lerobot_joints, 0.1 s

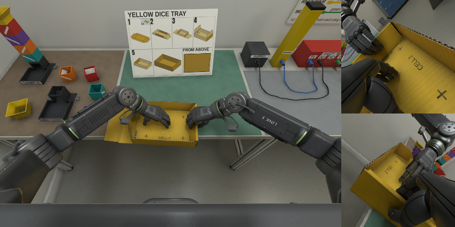R joints 37 46 -61 99 -90 52 125, 435 -101 836, 1 14 -99, 6 99 14, 13, tips 13 29 103, 19 54 105, 4 55 105, -10 55 102, -23 53 91. L joints 37 31 -56 88 78 -66 -60, 453 62 813, 1 -2 -100, 10 99 -2, 81, tips 12 10 103, 18 -89 104, 3 -90 105, -11 -90 102, -24 -88 86. Torso joints 769. Base. Head 0 57. Camera 122 0 1425, 54 0 -84, 0 -100 0
{"right_j1.pos": 37.3, "right_j2.pos": 45.6, "right_j3.pos": -61.4, "right_j4.pos": 98.6, "right_j5.pos": -90.3, "right_j6.pos": 51.6, "right_j7.pos": 124.9, "right_grip.pos": 16, "right_thumb_x.pos": 13.0, "right_thumb_y.pos": 29.0, "right_thumb_z.pos": 102.9, "right_index_x.pos": 19.0, "right_index_y.pos": 54.4, "right_index_z.pos": 104.8, "right_middle_x.pos": 4.1, "right_middle_y.pos": 54.9, "right_middle_z.pos": 105.1, "right_ring_x.pos": -10.2, "right_ring_y.pos": 54.7, "right_ring_z.pos": 101.7, "right_little_x.pos": -23.0, "right_little_y.pos": 52.9, "right_little_z.pos": 91.4, "left_j1.pos": 36.8, "left_j2.pos": 30.7, "left_j3.pos": -56.0, "left_j4.pos": 87.8, "left_j5.pos": 78.4, "left_j6.pos": -65.7, "left_j7.pos": -59.6, "left_grip.pos": 100, "left_thumb_x.pos": 12.1, "left_thumb_y.pos": 10.4, "left_thumb_z.pos": 102.7, "left_index_x.pos": 17.7, "left_index_y.pos": -89.0, "left_index_z.pos": 103.9, "left_middle_x.pos": 3.2, "left_middle_y.pos": -89.7, "left_middle_z.pos": 105.1, "left_ring_x.pos": -10.5, "left_ring_y.pos": -90.0, "left_ring_z.pos": 102.1, "left_little_x.pos": -23.7, "left_little_y.pos": -87.9, "left_little_z.pos": 85.7, "t1.pos": 768.9, "forward.pos": 0.0, "left.pos": 0.0, "turn_left.pos": 0.0, "pan.pos": 0.0, "tilt.pos": 57.4}

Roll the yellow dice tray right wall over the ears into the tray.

{"right_j1.pos": 37.4, "right_j2.pos": 45.7, "right_j3.pos": -61.4, "right_j4.pos": 98.8, "right_j5.pos": -90.4, "right_j6.pos": 51.8, "right_j7.pos": 125.1, "right_grip.pos": 1, "right_thumb_x.pos": 15.3, "right_thumb_y.pos": 50.7, "right_thumb_z.pos": 93.8, "right_index_x.pos": 17.1, "right_index_y.pos": 37.3, "right_index_z.pos": 98.2, "right_middle_x.pos": 4.1, "right_middle_y.pos": 43.8, "right_middle_z.pos": 100.5, "right_ring_x.pos": -9.9, "right_ring_y.pos": 49.2, "right_ring_z.pos": 99.8, "right_little_x.pos": -22.7, "right_little_y.pos": 51.8, "right_little_z.pos": 91.2, "left_j1.pos": 37.0, "left_j2.pos": 30.5, "left_j3.pos": -56.6, "left_j4.pos": 87.3, "left_j5.pos": 77.3, "left_j6.pos": -66.0, "left_j7.pos": -58.9, "left_grip.pos": 90, "left_thumb_x.pos": 12.9, "left_thumb_y.pos": 10.7, "left_thumb_z.pos": 102.9, "left_index_x.pos": 17.7, "left_index_y.pos": -89.8, "left_index_z.pos": 103.7, "left_middle_x.pos": 2.6, "left_middle_y.pos": -79.7, "left_middle_z.pos": 106.8, "left_ring_x.pos": -10.6, "left_ring_y.pos": -90.1, "left_ring_z.pos": 102.1, "left_little_x.pos": -23.7, "left_little_y.pos": -87.9, "left_little_z.pos": 85.7, "t1.pos": 768.6, "forward.pos": 0.1, "left.pos": 0.0, "turn_left.pos": 0.0, "pan.pos": 0.0, "tilt.pos": 57.3}
